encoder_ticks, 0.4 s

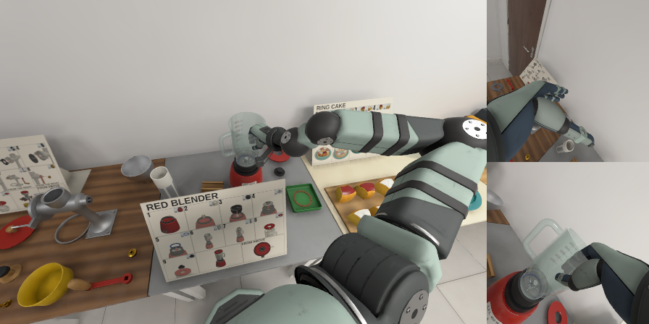R joints 145 72 45 135 51 32 -38, 494 -276 297, 37 3 -93, 93 0 37, 9, tips 13 29 104, 14 51 105, 3 49 105, -10 52 102. L joints 168 47 67 80 74 -23 30, 491 264 693, 55 -77 -33, -70 -64 32, 81, tips 13 10 103, 18 -89 104, 3 -89 105, -11 -90 102. Torso joints 798. Base. Head -28 49. Camera 123 -37 708, 58 -32 -75, -48 -88 0
3697,2869,2565,3579,2623,2411,1615,9,13,29,104,14,51,105,3,49,105,-10,52,102,3957,2588,2815,2958,2885,1783,2394,81,13,10,103,18,-89,104,3,-89,105,-11,-90,102,798,0,0,2048,1724,2601

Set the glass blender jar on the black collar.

3694,2873,2562,3582,2620,2415,1609,45,13,13,104,19,78,104,3,66,105,-11,68,103,3956,2587,2814,2956,2884,1783,2393,81,13,10,103,18,-89,104,3,-89,105,-11,-90,102,798,0,0,2048,1725,2601
